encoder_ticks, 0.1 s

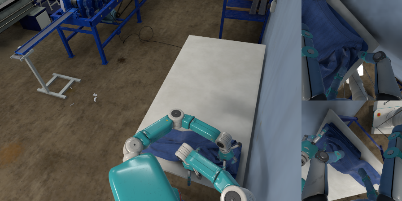R joints 128 21 -82 105 -73 75 158, 298 78 317, 28 4 -96, -64 75 -16, 45, tips 0 -29 123, 93 0 111, 0 29 123, -96 0 109. L joints 78 36 -69 85 -100 77 15, 535 85 151, 16 -17 -97, 64 -73 24, 37, tips 0 26 123, 95 0 109, 0 -25 123, -96 0 108. Torso joints 463. Base. Camera -13 -364 1425, 20 65 -74, 91 -40 -11
3508,2286,1116,3248,1219,2907,3847,45,0,-29,123,93,0,111,0,29,123,-96,0,109,2939,2459,1261,3011,914,2920,2213,37,0,26,123,95,0,109,0,-25,123,-96,0,108,463,0,0,2048

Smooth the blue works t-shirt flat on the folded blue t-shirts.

3508,2286,1116,3248,1219,2907,3847,45,0,-30,123,96,0,108,0,30,122,-96,0,109,2935,2456,1256,3006,911,2914,2185,38,0,26,123,97,0,109,0,-26,123,-96,0,109,463,0,0,2048
